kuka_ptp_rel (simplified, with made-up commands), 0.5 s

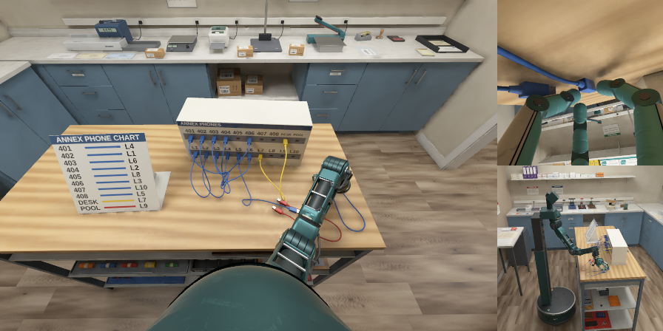R joints 33 33 81 -18 -89 -61, 596 -326 26, 72 -11 -68, 60 61 53, 21, tips 0 -8 152, 28 16 152, -14 8 152. Torso joints 679. Base. Head 0 50. Camera 107 0 669, 64 0 -77, 0 -100 0

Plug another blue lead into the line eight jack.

PTP_REL {A1 2.86, A2 0.65, A3 -2.30, A4 5.65, A5 4.53, A6 -10.89}
GRIP(22.0)
